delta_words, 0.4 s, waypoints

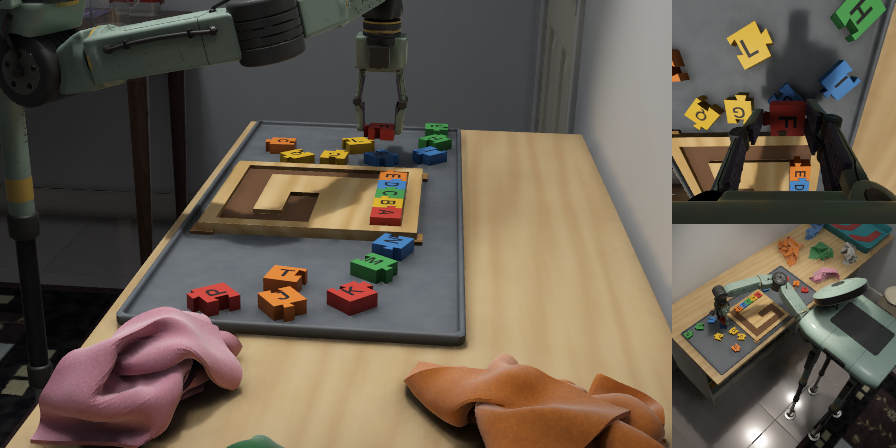R 81 433 1722, 1 100 0, 99 -1 -12, 51. Base. Camera 517, 0 34 94, 100 -1 0

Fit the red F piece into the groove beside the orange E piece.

R right 16 down 11 near 95 cw 1 close 9 B500500500
